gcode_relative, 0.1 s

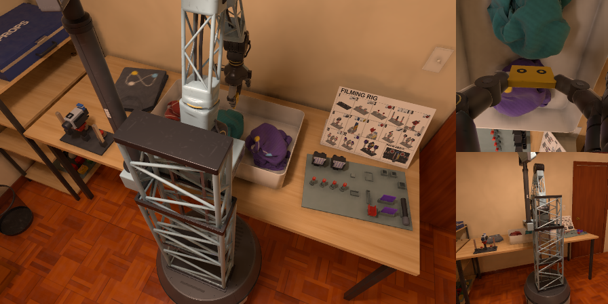R 437 14 287, 2 -1 -100, 100 5 2, 53, tips 0 -40 175, 30 103 173, 0 37 178, -30 99 175. Base. Camera -507 -310 1181, 57 22 -79, 36 -93 0

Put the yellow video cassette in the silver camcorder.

G91 G1 X-2.2 Y33.8 Z0.5 A-0.4 B-0.2 C-0.4 S38.7
